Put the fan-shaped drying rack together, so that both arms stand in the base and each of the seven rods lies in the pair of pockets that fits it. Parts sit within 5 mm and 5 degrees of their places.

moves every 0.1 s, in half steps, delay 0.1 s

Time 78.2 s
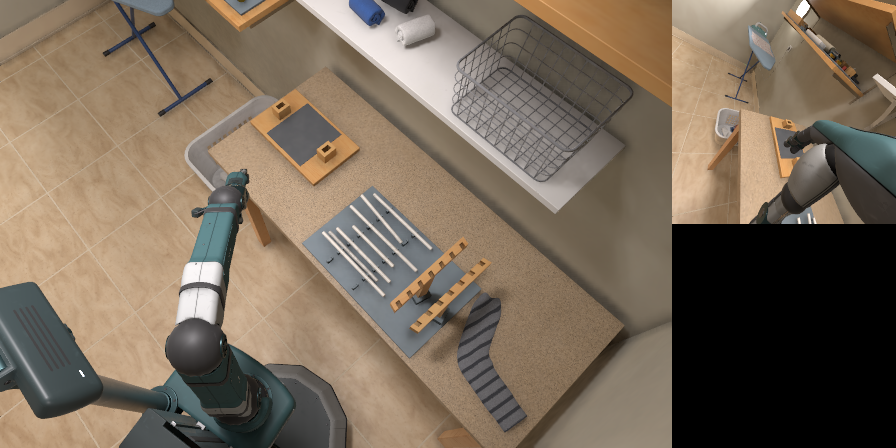C566 R427798402500600500499500600096t515488623i521606624m504606625e432716290

hold
B501500497
B503500490
B506500480
R503500501 B510500469
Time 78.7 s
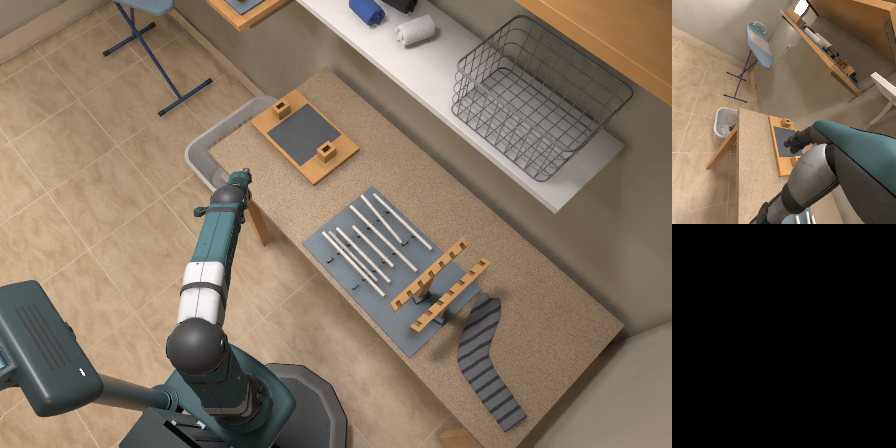C566 R430798403500600500501500600096t515488623i521606624m504606625e433716290

B513500459
R503500501 B516499450
B518499442
R502500499 B521499435
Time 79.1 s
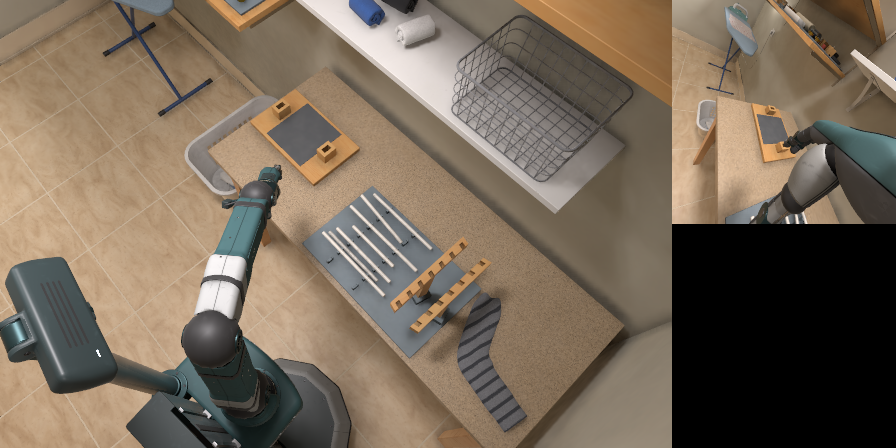C566 R451798406500600500513500599096t515488623i521606624m504606625e439716293

B523499430
R502500499 B524498424
B525498419
B526498418
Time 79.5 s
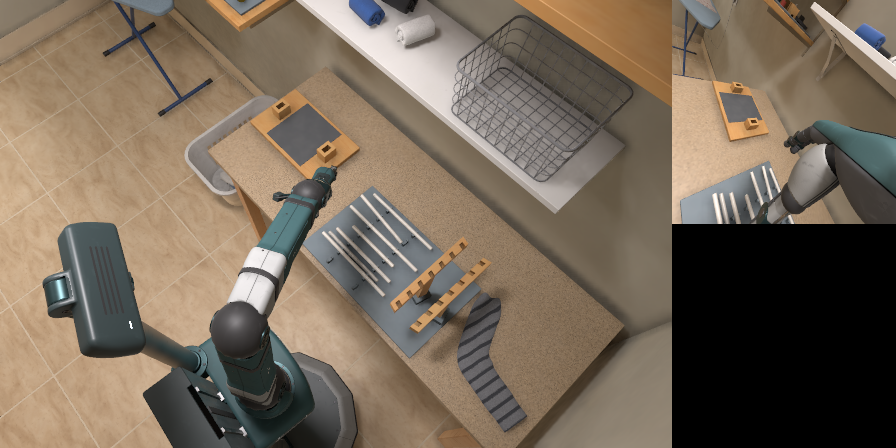C566 R487798404500600500534500594096t515488623i521606624m504606625e450716297

B527498418
R502500499 B527498417
B526498419
B525498422
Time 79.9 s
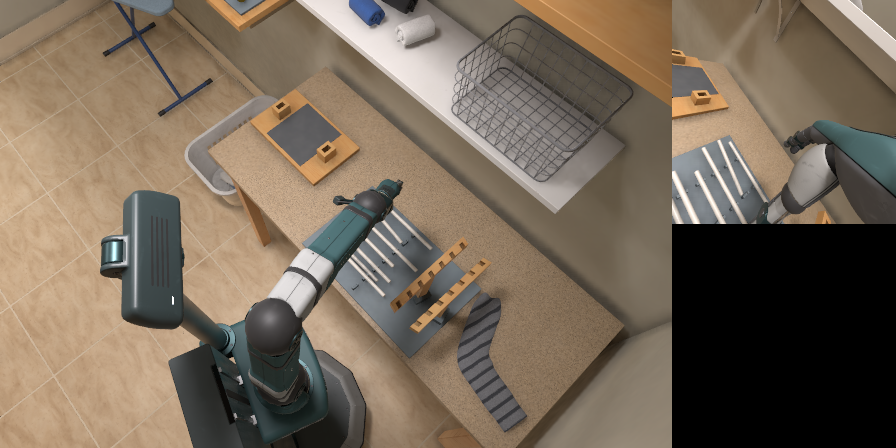C566 R526798393500600500556500583096t515488623i521606624m504606625e465716298

B523498426
B522498432
B520498439
B517499448
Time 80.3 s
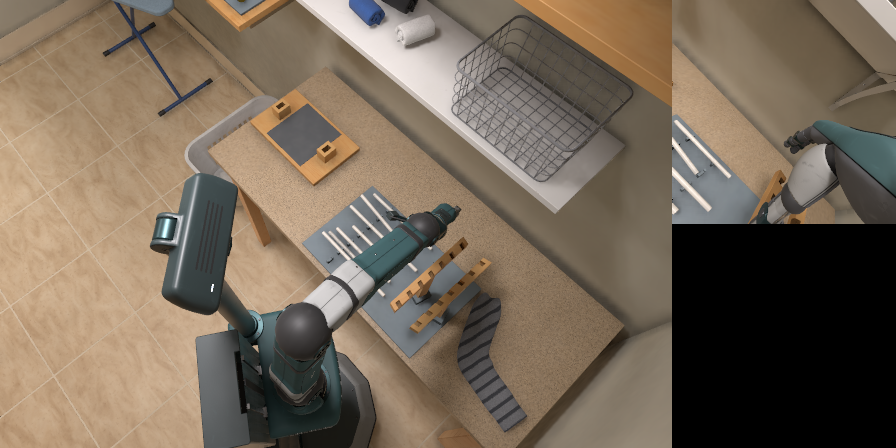C566 R558798376500600500572500569096t515488623i521606624m504606625e478716296

R500500500 B514499456
B512499464
R498500501 B509499473
B505499484
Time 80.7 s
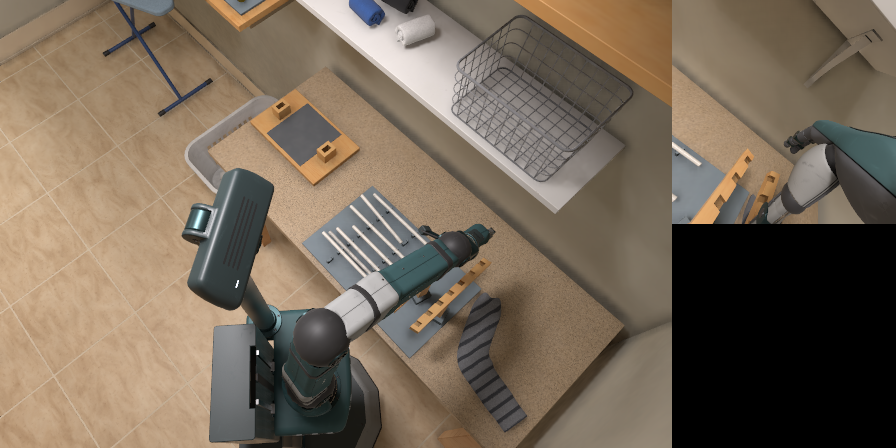C566 R574798363500600500580500560096t515488623i521606624m504606625e486716293

R496498501 B501499493
B498499493
B494500485
B491500473
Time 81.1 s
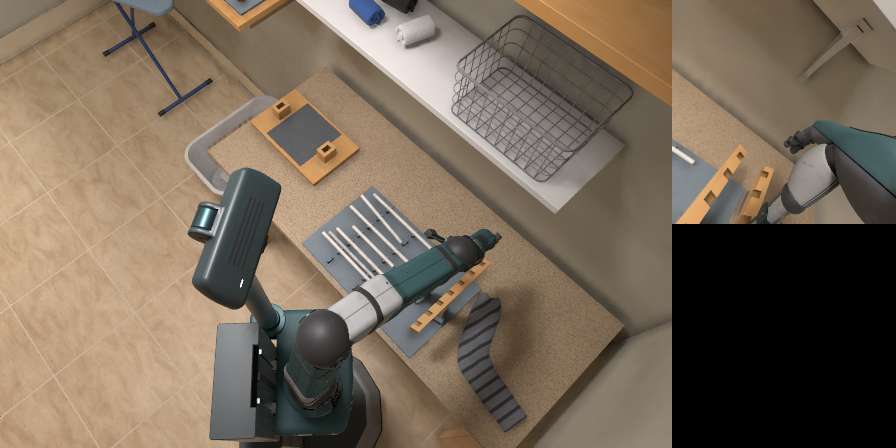C566 R576798361500600500582500558096t515488623i521606624m504606625e487716293

R501500497 B487500462
B484500453
R499500498 B480500444
B478501436
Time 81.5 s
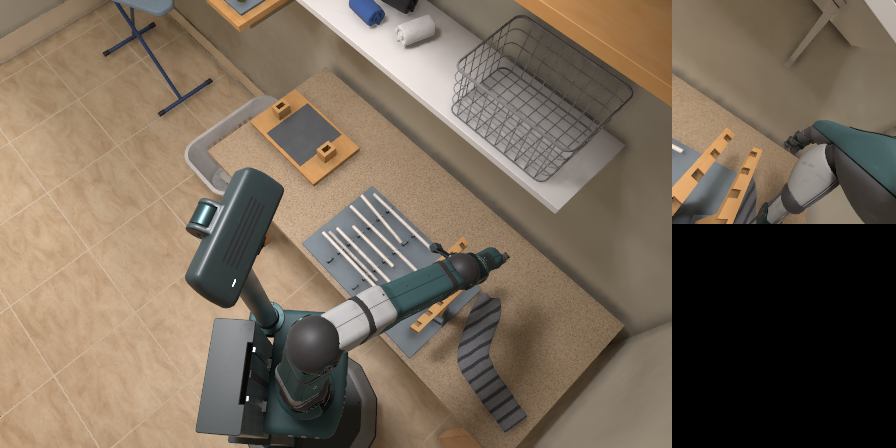C566 R578798347500600500588500548096t515488623i521606624m504606625e482716290

R499498498 B475501428
B473502422
B472502417
R499500498 B471502414
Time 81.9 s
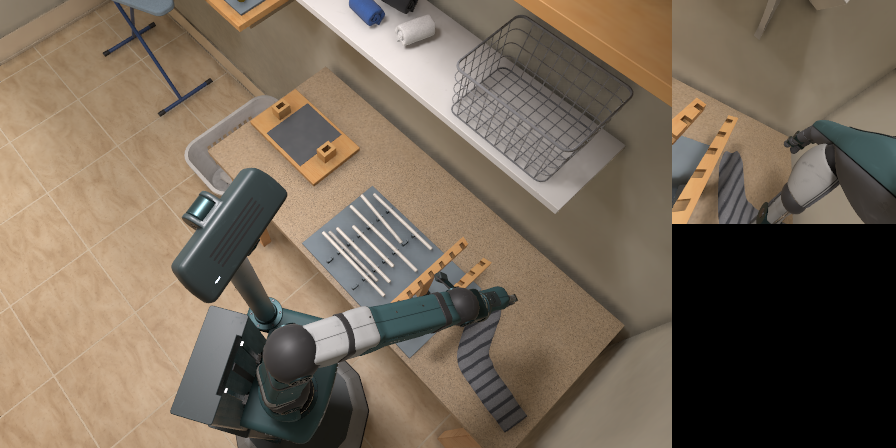C566 R578798323500600500596500530096t515488623i521606624m504606625e473716287

B470502413
B470503412
B470503413
B471503417
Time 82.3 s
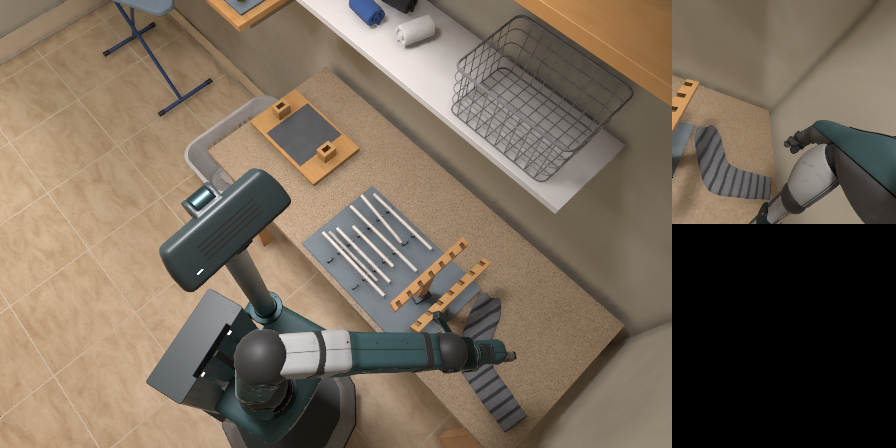C566 R571798294500600500600500505096t515488623i521606624m504606625e461716285

B472502422
B474502427
B476502433
B479502440
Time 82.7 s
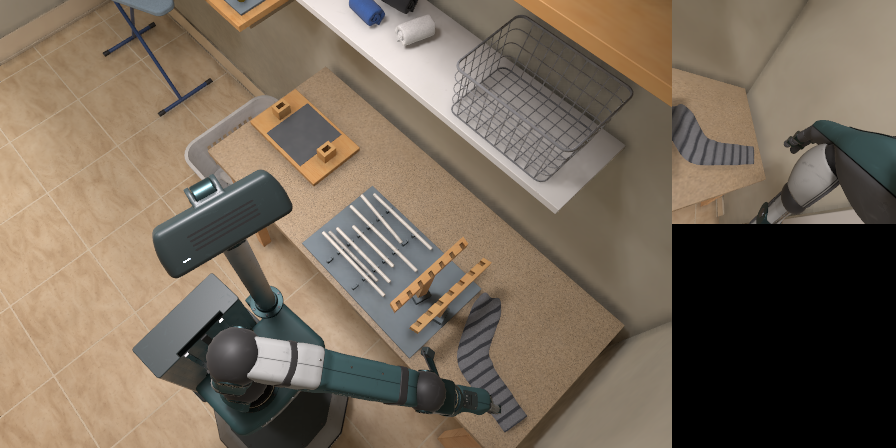C566 R558798268500600500598500481096t515488623i521606624m504606625e447716286

R502500499 B482502450
B485501460
R501500502 B489501471
B492501480
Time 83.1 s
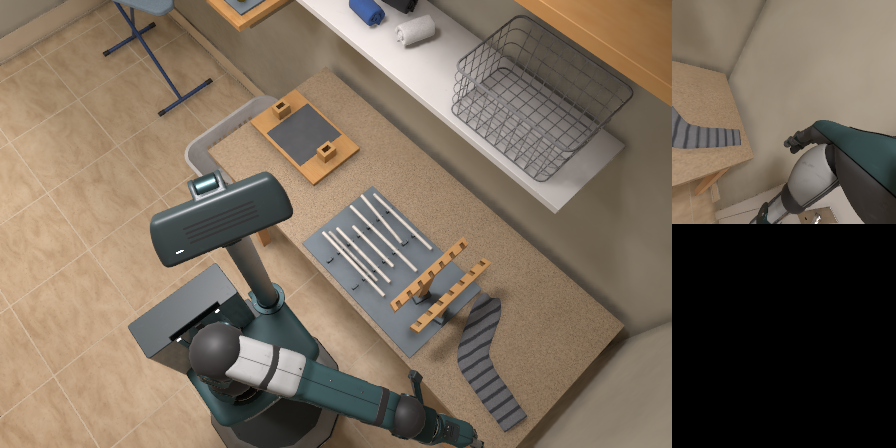C566 R549798258500600500595500470096t515488623i521606624m504606625e442716288

B496501490
R500500500
hold
hold
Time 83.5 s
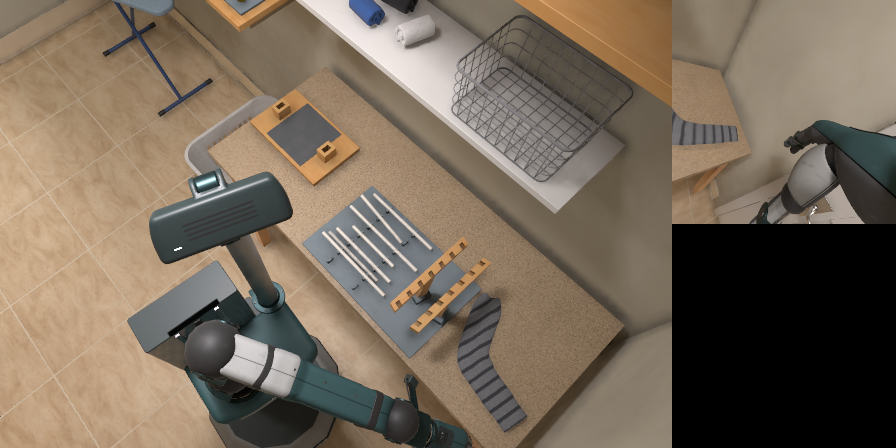C566 R547798255500600500594500467096t515488623i521606624m504606625e440716289

R500500500
hold
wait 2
B500500500
B497500500
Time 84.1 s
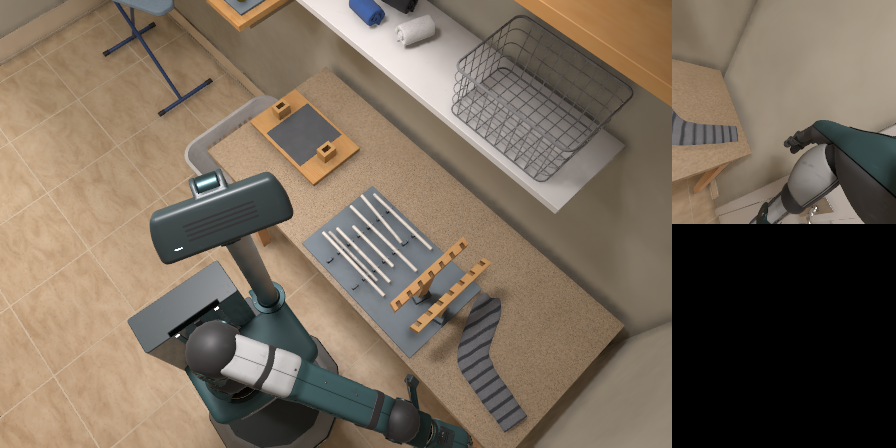C566 R547798256500600500594500467096t515488623i521606624m504606625e440716289

B490500501
B481500503
B472500505
B463500507
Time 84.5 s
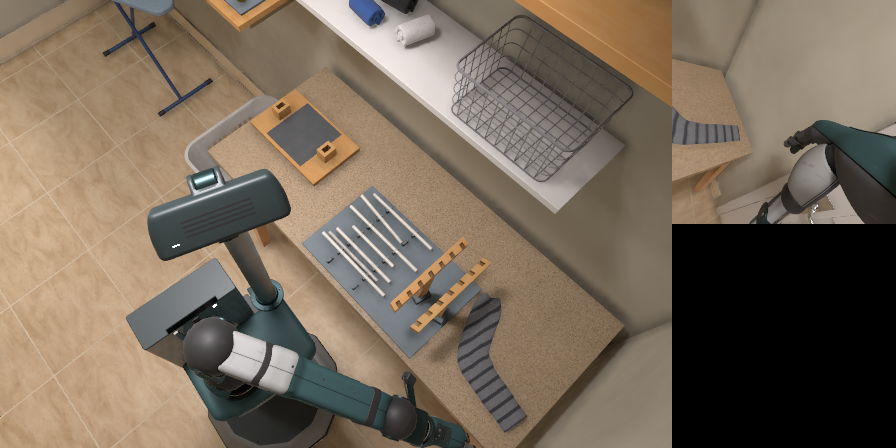C566 R545798258500600500594500467096t515488623i521606624m504606625e438716292

B455499508
B448499509
B442499508
B436499507
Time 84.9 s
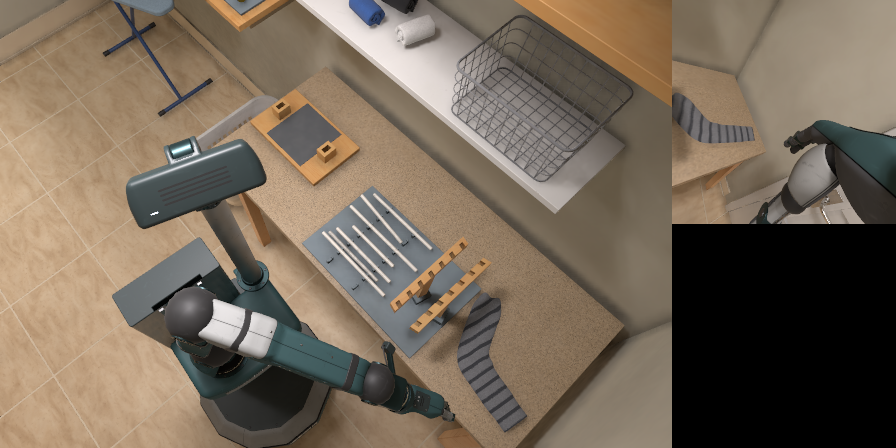C566 R535798275500600500595500469096t515488623i521606624m504606625e427716307

B432499507
B430499507
B429499507
B428499507
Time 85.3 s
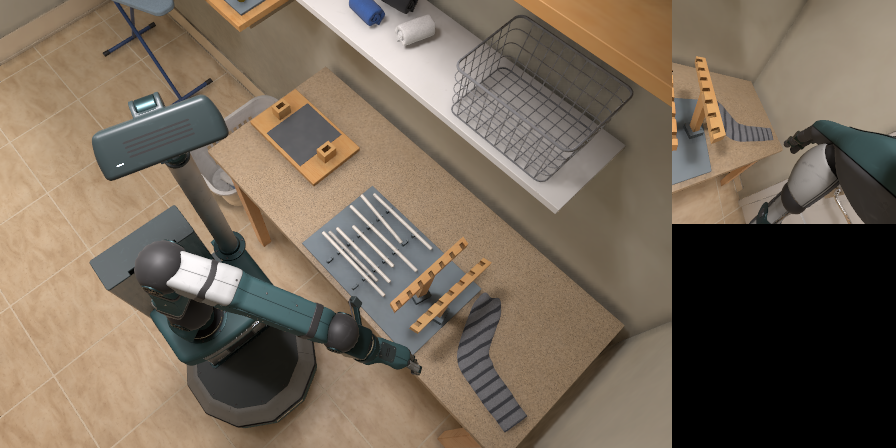C566 R519798300500600500596500471096t515488623i521606624m504606625e410716329

B429499506
B431499506
B434500506
B438500505
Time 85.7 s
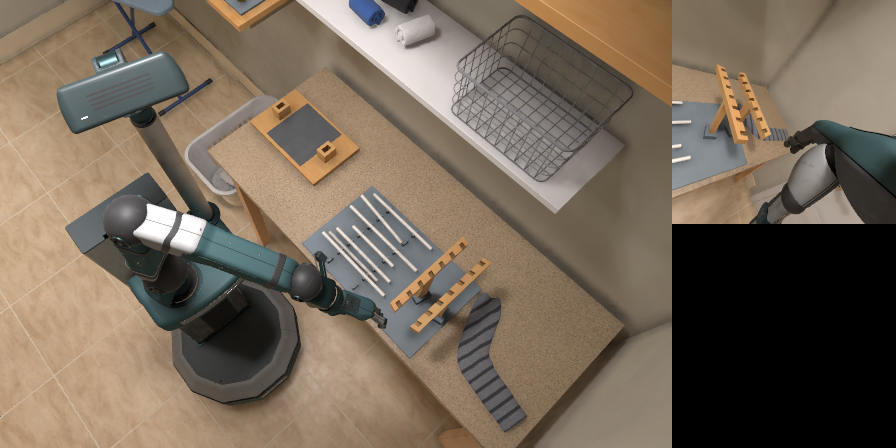C566 R501798327500600500596500473096t515488623i521606624m504606625e392716353

B445500506
B451499506
B458500505
B466500502
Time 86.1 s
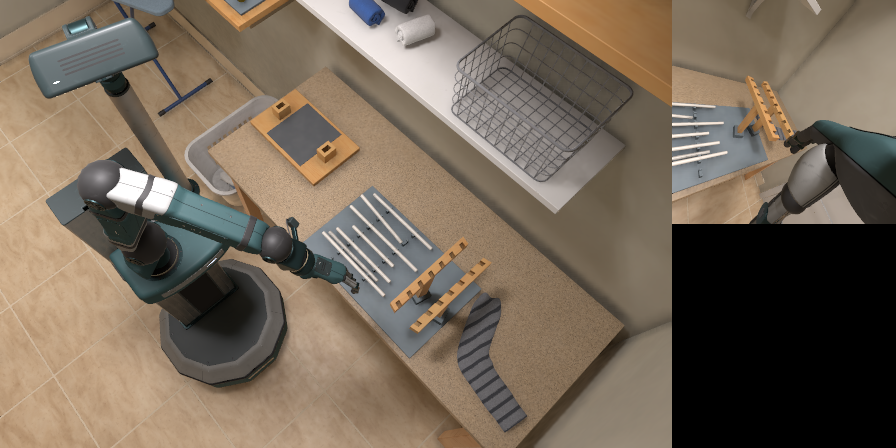C566 R486798347500600500597500475096t515488623i521606624m504606625e376716372

B476500502
B485500502
hold
hold
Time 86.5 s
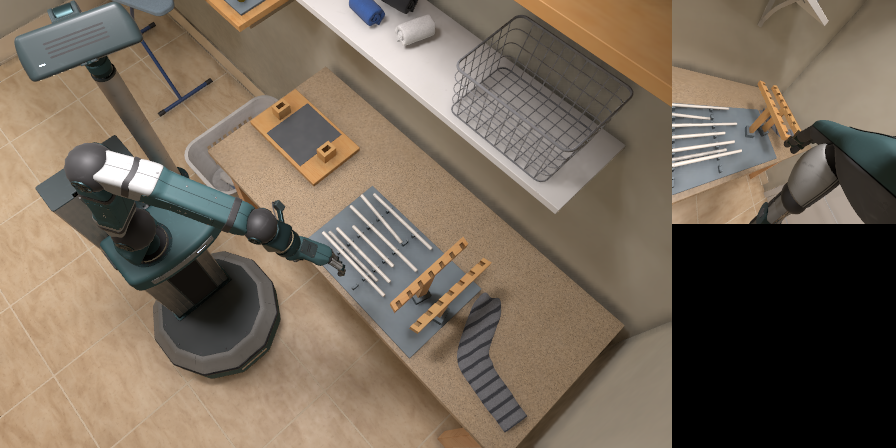C566 R479798357500600500597500475096t515488623i521606624m504606625e369716380

hold
hold
hold
R500508500503504497500t500505501i500495501m500494500
